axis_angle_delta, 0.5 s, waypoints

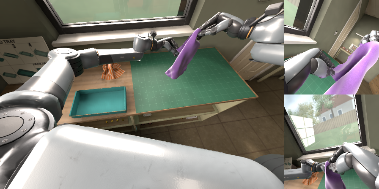R 590 -156 1199, -8 85 -52, 96 21 19, 0, tips 13 43 123, 24 48 124, 6 46 124, -12 44 119. L 631 -106 1070, -32 -87 -37, -93 37 -7, 0, tips 13 -43 124, 24 -49 125, 6 -51 124, -13 -47 121. Base. Head 10 60. Camera 116 12 1420, 49 9 -87, 17 -98 0

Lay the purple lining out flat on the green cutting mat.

right position: 0.8 -0.2 -0.6; rotation: -0.80 -0.34 -0.49 3.8; thumb: 0.7 2.6 -1.2; index: -0.2 -1.6 -0.7; middle: 0.0 -0.7 -0.4; ring: 0.0 0.0 0.0
left position: 0.6 1.0 0.0; rotation: 0.76 -0.42 0.50 4.6; thumb: 0.8 -3.0 -1.4; index: -0.2 1.7 -0.8; middle: 0.0 1.0 -0.5; ring: 0.0 0.0 0.0
base: 0.0 0.0 0.0
head: -0.1 -0.1
